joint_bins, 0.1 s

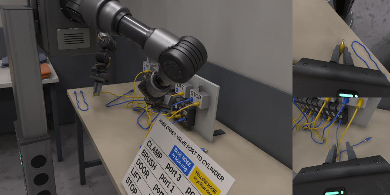R joints 56 64 -121 128 23 -41 60, 400 -265 194, 61 35 -71, 50 -87 0, 30. L joints 64 43 -111 115 -59 -13 4, 276 244 117, -31 -15 -94, -45 89 0, 14. Torso joints 944. Base. Camera -240 -1161 687, 48 80 -37, 86 -51 3

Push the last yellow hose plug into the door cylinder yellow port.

128 128 128 128 128 128 128 69 127 125 133 134 129 124 154 0 128 128 128 128
